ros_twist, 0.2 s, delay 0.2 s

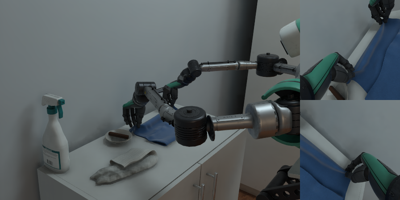R 695 -54 40, 0 1 -100, 99 15 0, 0, tips 16 37 125, 22 52 126, 9 52 126, -13 47 122, -28 49 110. L 679 200 43, 0 -1 -100, -91 42 0, 1, tips 16 -37 125, 22 -53 126, 8 -54 126, -13 -47 122, -28 -49 109. Camera -180 1214 693, 57 -73 -38, -78 -62 2

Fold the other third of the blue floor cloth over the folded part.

right_twist: {linear: {x: -0.128, y: -0.015, z: 0.048}, angular: {x: 0.00, y: -0.02, z: -0.18}}
right_gripper: {position: 0.000}
right_thumb: {thumb_x: 0.000, thumb_y: 0.000, thumb_z: 0.000}
right_index: {index_x: 0.000, index_y: 0.000, index_z: 0.000}
right_middle: {middle_x: 0.000, middle_y: 0.000, middle_z: 0.000}
right_ring: {ring_x: 0.000, ring_y: 0.000, ring_z: 0.000}
right_little: {little_x: 0.000, little_y: 0.000, little_z: 0.000}
left_twist: {linear: {x: -0.110, y: -0.019, z: 0.045}, angular: {x: -0.01, y: 0.02, z: 0.63}}
left_gripper: {position: 0.000}
left_thumb: {thumb_x: 0.000, thumb_y: 0.000, thumb_z: 0.000}
left_index: {index_x: 0.000, index_y: 0.000, index_z: 0.000}
left_middle: {middle_x: 0.000, middle_y: 0.000, middle_z: 0.000}
left_ring: {ring_x: 0.000, ring_y: 0.000, ring_z: 0.000}
left_little: {little_x: 0.000, little_y: 0.000, little_z: 0.000}
